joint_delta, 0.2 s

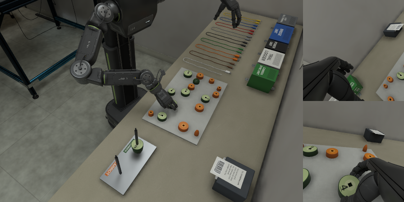R joints 42 56 -62 112 31 -51 87, 535 -181 26, 13 45 -88, 96 -27 0, 46, tips 13 7 105, 20 66 105, 5 66 105, -8 34 53, -17 32 48. L joints 134 31 -112 93 95 -71 60, 566 108 371, 0 0 -100, -100 0 0, 81, tips 13 10 103, 18 -89 104, 3 -90 105, -11 -90 102, -24 -88 86. Torso joints 731. Base. Camera 951 -752 828, -47 47 -75, 71 70 0

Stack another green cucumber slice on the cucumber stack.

R508504503509511490497485t501513499i500492499m500492498r500500498l500500498 B500500500
